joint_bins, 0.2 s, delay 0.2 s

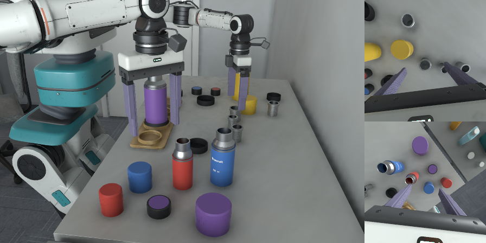R joints 118 72 -107 115 -78 95 -89, 388 -343 190, 0 1 -100, -75 -66 -1, 92. L joints 85 18 -86 65 85 -90 63, 571 112 85, 0 0 -100, 28 -96 0, 128. Torso joints 304. Base. Camera 552 -970 501, -15 89 -43, 99 16 0

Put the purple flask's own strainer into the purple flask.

110 133 121 121 114 108 125 184 128 128 128 128 128 128 128 255 128 128 128 128
